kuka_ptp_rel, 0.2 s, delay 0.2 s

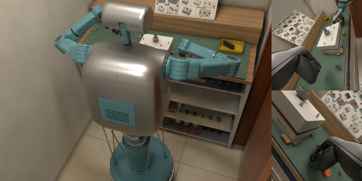R joints 68 51 -78 121 33 -70 64, 495 -175 829, 1 0 -100, 98 18 1, 19, tips 15 23 124, 15 70 125, 6 44 74. L joints 61 58 -39 116 76 -76 5, 497 234 964, 0 0 -100, -74 67 0, 0, tips 21 -44 80, 17 -48 125, 7 -43 75. Torso joints 250. Base. Camera -765 -413 1984, 60 29 -74, 32 -94 -10

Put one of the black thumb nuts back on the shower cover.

R: GRIP(11.4)
R: SET_thumb({thumb_x 0.0, thumb_y 3.1, thumb_z 0.1})
R: SET_index({index_x 0.0, index_y -2.4, index_z 0.1})
